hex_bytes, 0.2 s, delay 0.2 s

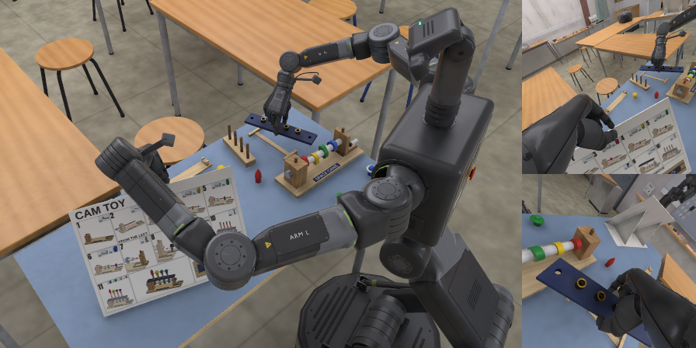R 62 1041 1241, 0 100 0, -46 0 -89, 31, tips 15 15 124, 15 77 125, 7 45 62, -10 43 56, -22 41 51. L -239 824 797, 33 94 10, 29 0 -96, 0, tips 15 -38 125, 16 -55 126, 6 -43 74, -10 -40 66, -21 -39 59. Base. Camera 1878, 0 72 70, 100 0 0

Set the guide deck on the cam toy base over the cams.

8C783B762808814656D5C8057E9800808812802800800800800800800800800800800800800800800800FFF800800800800800800800800800800800800800800800800800800
